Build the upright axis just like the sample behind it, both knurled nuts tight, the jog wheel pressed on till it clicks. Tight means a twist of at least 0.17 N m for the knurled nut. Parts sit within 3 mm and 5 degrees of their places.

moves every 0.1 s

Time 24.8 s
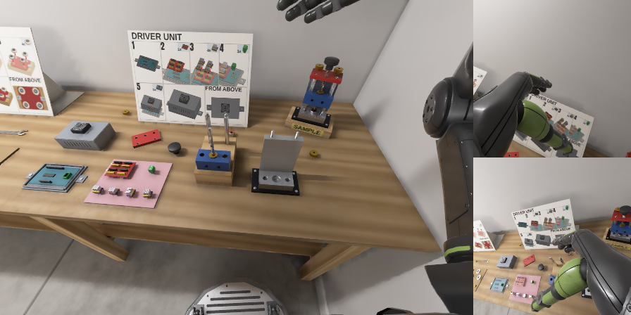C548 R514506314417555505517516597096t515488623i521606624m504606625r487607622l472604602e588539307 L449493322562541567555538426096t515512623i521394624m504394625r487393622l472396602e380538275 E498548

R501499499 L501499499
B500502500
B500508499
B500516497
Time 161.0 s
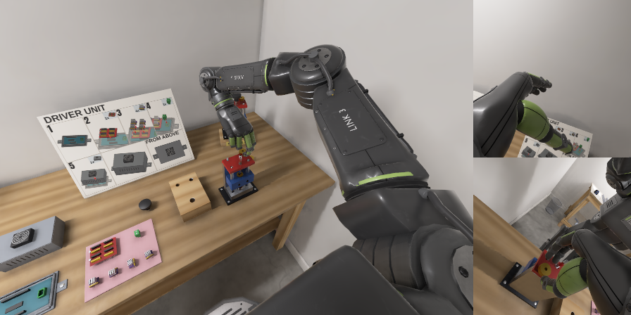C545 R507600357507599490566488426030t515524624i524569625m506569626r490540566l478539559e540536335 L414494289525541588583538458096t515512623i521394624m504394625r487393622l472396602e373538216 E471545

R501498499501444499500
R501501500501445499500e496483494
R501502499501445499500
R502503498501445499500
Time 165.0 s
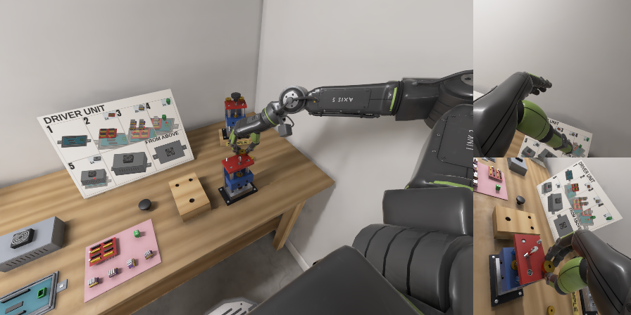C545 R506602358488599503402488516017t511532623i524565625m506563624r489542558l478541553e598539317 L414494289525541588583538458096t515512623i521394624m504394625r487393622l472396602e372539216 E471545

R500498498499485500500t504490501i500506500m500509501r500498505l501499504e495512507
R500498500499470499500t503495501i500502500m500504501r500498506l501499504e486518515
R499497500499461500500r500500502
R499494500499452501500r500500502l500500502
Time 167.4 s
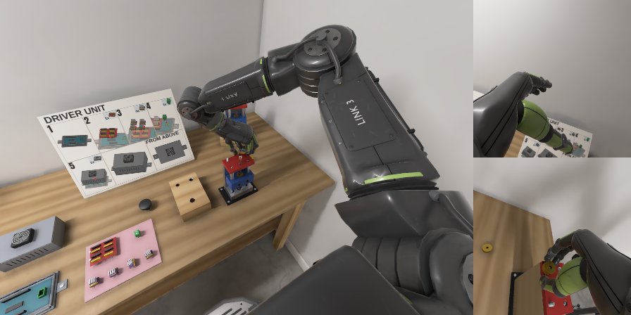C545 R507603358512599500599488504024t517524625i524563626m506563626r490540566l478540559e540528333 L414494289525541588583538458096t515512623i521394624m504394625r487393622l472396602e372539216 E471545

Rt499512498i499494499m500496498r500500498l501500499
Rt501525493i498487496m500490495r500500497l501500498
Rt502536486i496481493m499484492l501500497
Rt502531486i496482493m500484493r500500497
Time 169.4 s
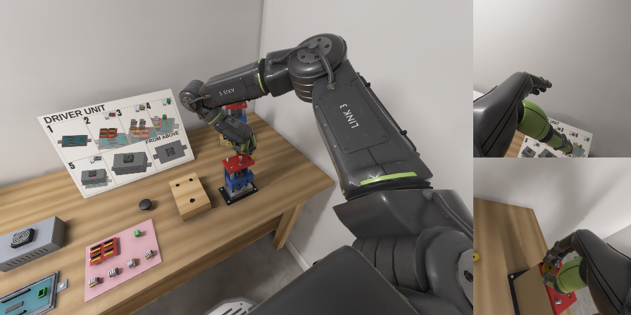C545 R507603358512599497595488472014t514531624i525559626m507560626r490542557l479541552e538531334 L414494289525541588583538458096t515512623i521394624m504394625r487393622l472396602e372539216 E471545

R500501498500519500500t503504499r500499503l500499502
R500501498500519500500t502504499i498496498m499496498r500499503l500499503
R500500498500514500500t502504499r500499503
R500500499500507500500r500499503l501500502
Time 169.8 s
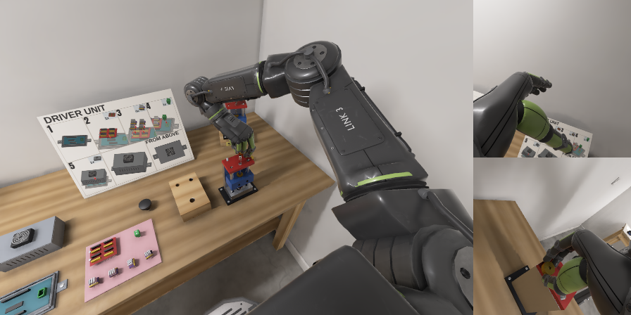C545 R507603357511599494587487452018t513528624i525561626m506560626r490541561l478540555e537534335 L414494289525541588583538458096t515512623i521394624m504394625r487393622l472396602e372539216 E471545

Rt505509498i498492498m500495498
Rt507514497i498490497m500493498r500500499l500500499
R500500499t507520495i497486496m500491497r500501497
R500500499501504501500t507521494m500491496l500500498
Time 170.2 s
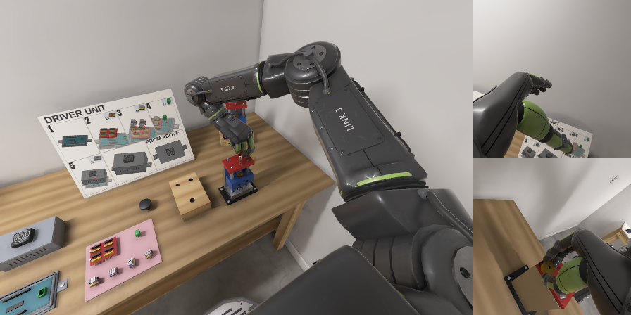C545 R507603357511599494586488451016t514530624i525561627m506559626r490541560l478540554e537534335 L414494289525541588583538458096t515512623i521394624m504394625r487393622l472396602e372539216 E471545

R500500500501509501500t507518495r500500497l500501498
R501500500500512500500t506514496i497487496m499493497r499501497l501501498
R501500500500513500500t506511497i497488496m499495497l500501498
R501500500500510500500t505509498i498490496m500496498
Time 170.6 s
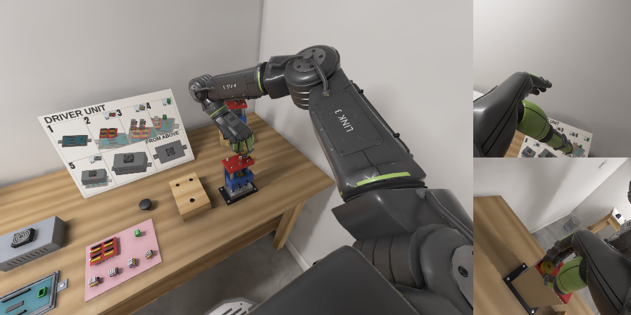C545 R506603358509599493577488437016t514530624i525562627m506560626r490542557l478541552e538536335 L414494289525541588583538458096t515512623i521394624m504394625r487393622l472396602e372539216 E471545

Rt504507499i498491497m500497499r500500501
Rl500500501
Rt506510498i497489497m500494498
Rm500495498
R501499499500504500500t505509498i497490497e497498499
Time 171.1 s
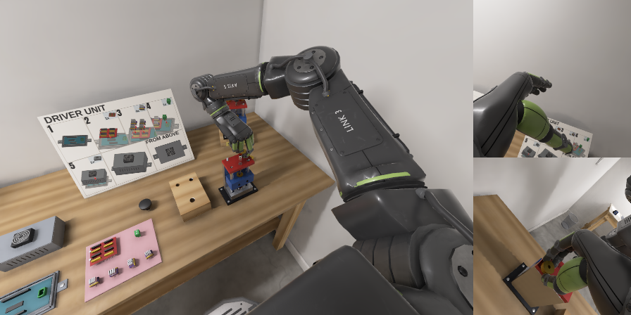C545 R506603358509599492576488436017t514529625i525561627m506560626r490542558l478541553e538536335 L414494289525541588583538458096t515512623i521394624m504394625r487393622l472396602e372539216 E471545

R501499500500509500500t504508498m500496498l501500500
R500499500500512500500t503507499i498492498m500497499r500500501l501499501
R500499499500513500500r500499502
R500499499500510500500m500495498l500499502
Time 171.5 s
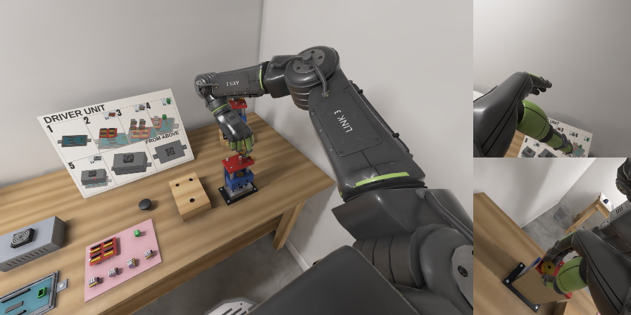C545 R506603358508599491565488425018t514528625i525561627m506561626r490542559l479540553e538536335 L414494289525541588583538458096t515512623i521394624m504394625r487393622l472396602e372538216 E471545

hold
Rt503506499i498493498r500500501
Rt503505499i498494498m500496499r500500502l501500501
Rt502505499l501500502
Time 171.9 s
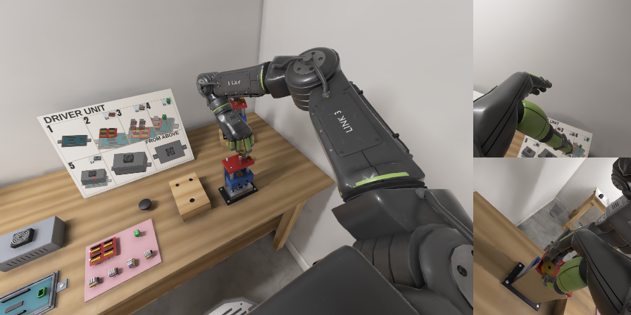C545 R506603358508599491562488422018t514528625i525561627m507561626r490541561l479540555e538537336 L414494289525541588583538458096t515512623i521394624m504394625r487393622l472396602e372538216 E471545

R499500499500504501500r500499502
R499499499500509501500t502504499l500500502
R499499499500512501500r500500502
R499499499500513500500
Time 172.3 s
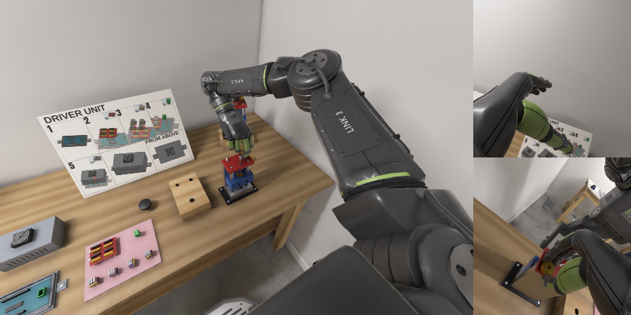C545 R506603357506599490551488415018t513528625i525561627m507560627r490541564l478540557e539537336 L414494289525541588583538458096t515512623i521394624m504394625r487393622l472396602e372539216 E471545

R499499499500510500500i499494498r500500501
hold
R500499500
Rt503505499i498493498
Rt504506499r500500499
Rt502503499i499496499m500499499
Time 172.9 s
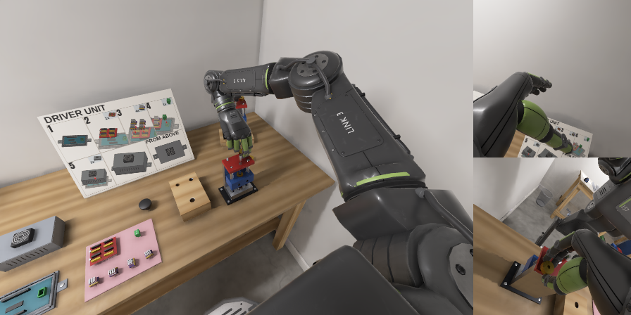C545 R506603358506599489546488412017t514528625i525562627m507560626r490540563l478540558e540538336 L414494289525541588583538458096t515512623i521394624m504394625r487393622l472396602e372539216 E471545

R500498500t500499500i501500500m500501500r500500501
Rt500497500i500502500m500502500r500500501
R501498499t500495500i500504500m500504500
R502497499500487500500t500493500i500510499m500510499l500500501
R503496499500467500500t501498500i498508498m500508499r500500501
